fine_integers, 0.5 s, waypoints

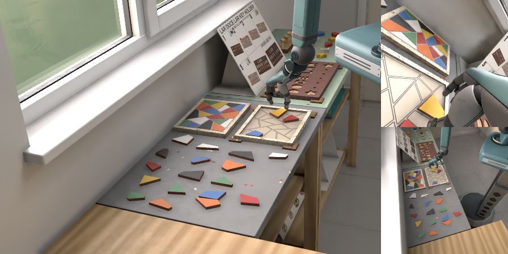R 558 129 58, 2 -11 -99, 93 37 -2, 33, tips 15 14 124, 15 81 125, 6 43 74. Base. Camera -1030 974 866, 85 -28 -44, -34 -94 -8
55850,12944,5792,17108,25366,-1154,3330,1507,1364,12442,1524,8068,12534,635,4320,7448,0,0,0

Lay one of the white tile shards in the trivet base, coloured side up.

39474,21655,5821,13681,27506,-627,3549,1518,1213,12440,1528,8183,12531,635,4322,7460,7,0,0
